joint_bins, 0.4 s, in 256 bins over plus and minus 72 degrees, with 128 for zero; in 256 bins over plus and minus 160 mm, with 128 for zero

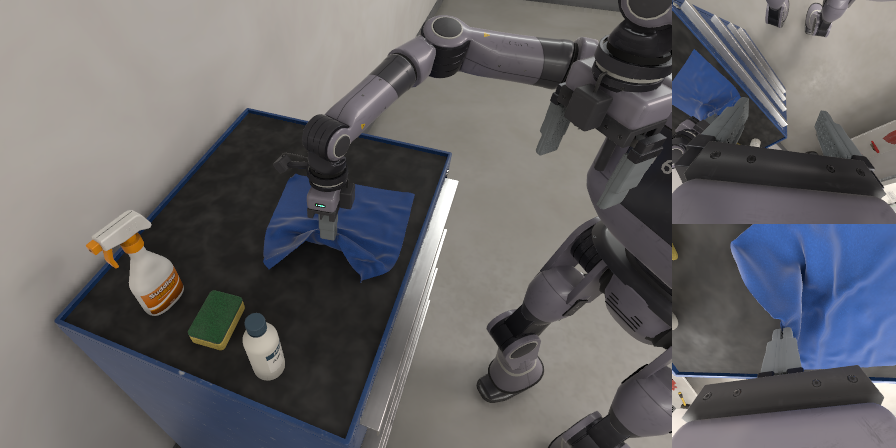R joints 99 38 -109 66 -76 77 62, 571 -307 950, 5 6 -100, -60 -79 -8, 2. L joints 137 -2 -96 73 -43 97 -105, 338 -49 1228, 0 0 -100, 0 100 0, 94. Torso joints 390. Camera 756 213 1595, -24 -62 -75, -92 39 -3

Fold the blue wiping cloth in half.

142 154 128 148 132 131 122 0 128 128 128 128 128 128 128 255 127
